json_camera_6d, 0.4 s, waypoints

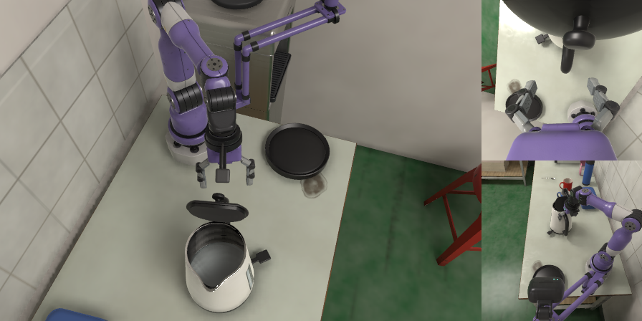R -29 49 803, 2 74 68, -100 6 -3, 82. Camera 924, 0 -54 -84
{"arm": {"position": [-0.029, 0.049, 0.803], "rotation": [0.067, 0.674, -0.735, -0.997, 0.063, -0.034], "gripper": 0.082}}

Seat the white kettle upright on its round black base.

{"arm": {"position": [-0.037, 0.067, 0.829], "rotation": [-0.086, 0.500, -0.862, -0.995, -0.078, 0.054], "gripper": 0.082}}
